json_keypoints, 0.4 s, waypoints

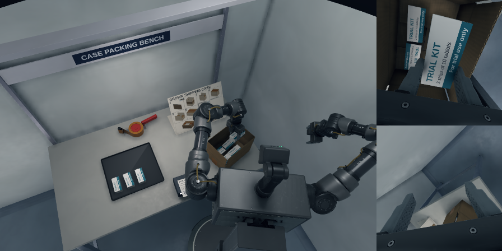R 524 -372 371, 38 0 -93, -93 0 -38, 80. L 563 37 231, -12 -13 -98, -67 -72 18, 46. Base. Camera -330 277 1649, 55 4 -83, 10 -100 2
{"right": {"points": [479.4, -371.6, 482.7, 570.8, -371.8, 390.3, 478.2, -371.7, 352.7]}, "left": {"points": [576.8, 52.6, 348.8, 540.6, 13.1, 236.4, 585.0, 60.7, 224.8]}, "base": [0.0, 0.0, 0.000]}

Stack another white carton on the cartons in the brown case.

{"right": {"points": [479.8, -371.2, 482.6, 571.2, -371.4, 390.2, 478.6, -371.4, 352.7]}, "left": {"points": [565.5, 43.4, 240.2, 532.4, 6.7, 127.0, 571.2, 48.5, 116.9]}}
